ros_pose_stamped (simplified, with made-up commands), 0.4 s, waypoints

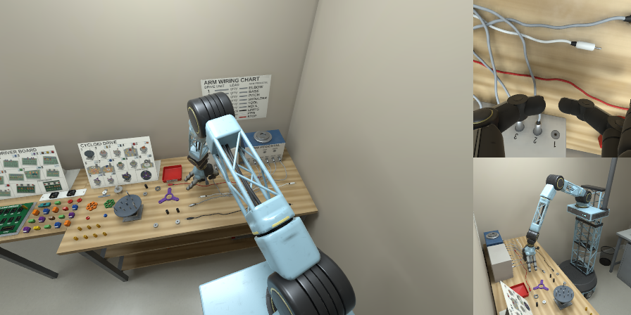R 821 108 82, 21 -11 -97, 5 99 -11, 17, tips 0 -21 158, 30 123 159, 0 19 160, -30 125 157. Base. Camera 16 179 1075, 67 -22 -71, -31 -95 0
pose: {position: {x: 0.8210, y: 0.1079, z: 0.0824}, orientation: {x: 0.018, y: 0.992, z: -0.055, w: 0.108}}
gripper: {position: 0.0171}
thumb: {thumb_x: 0.0000, thumb_y: -0.0214, thumb_z: 0.1578}
index: {index_x: 0.0303, index_y: 0.1227, index_z: 0.1589}
middle: {middle_x: 0.0000, middle_y: 0.0190, middle_z: 0.1599}
ring: {ring_x: -0.0303, ring_y: 0.1251, ring_z: 0.1565}
base: {forward: 0.0000, left: 0.0000, turn_left: 0.000}

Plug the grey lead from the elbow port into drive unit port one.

pose: {position: {x: 0.7877, y: 0.1303, z: 0.0814}, orientation: {x: -0.207, y: 0.974, z: -0.025, w: 0.083}}
gripper: {position: 0.0173}
thumb: {thumb_x: 0.0000, thumb_y: -0.0213, thumb_z: 0.1578}
index: {index_x: 0.0303, index_y: 0.1256, index_z: 0.1559}
middle: {middle_x: 0.0000, middle_y: 0.0194, middle_z: 0.1596}
ring: {ring_x: -0.0303, ring_y: 0.1251, ring_z: 0.1566}
base: {forward: -0.0001, left: 0.0000, turn_left: 0.000}
